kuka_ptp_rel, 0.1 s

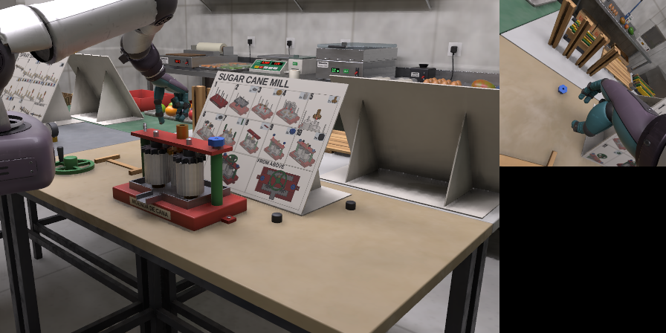R joints -17 74 64 66 -101 62 77, 574 461 129, -1 -2 -100, 98 22 -1, 47, tips 15 16 125, 24 78 125, 6 78 126, -10 40 66, -21 39 60. Torso joints 784. Base. Camera 3 -839 391, 52 81 -28, 84 -54 1

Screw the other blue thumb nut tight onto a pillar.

PTP_REL {A1 -1.59, A2 3.02, A3 1.04, A4 -5.95, A5 1.62, A6 -3.22, A7 -9.05}
GRIP(47.8)
